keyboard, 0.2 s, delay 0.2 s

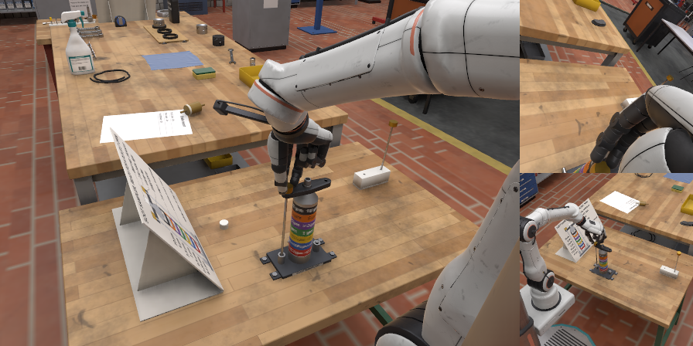R 70 469 685, -1 100 1, 39 0 92, 13, tips 23 49 176, 34 81 177, 9 87 178, -14 61 79, -31 60 72. Base. Camera 725, 2 55 84, 100 -3 0

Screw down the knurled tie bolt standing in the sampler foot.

> f1 w1 e8 x13 thumb -1 0 0 index 0 2 0
